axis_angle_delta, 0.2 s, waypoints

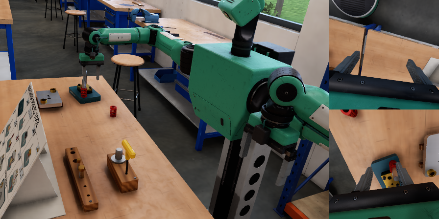R 410 -603 1028, 0 -1 -100, 99 -10 0, 54. L 333 417 1173, 0 0 -100, 0 100 0, 110. Base. Camera 893 802 1592, -50 -75 -43, -85 51 11

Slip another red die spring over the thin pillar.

right position: -1.9 4.6 -1.0; rotation: 0.51 0.41 -0.75 0.6
left position: -0.1 0.1 0.0; rotation: -0.62 -0.78 -0.02 0.1
base: 0.0 0.1 0.0
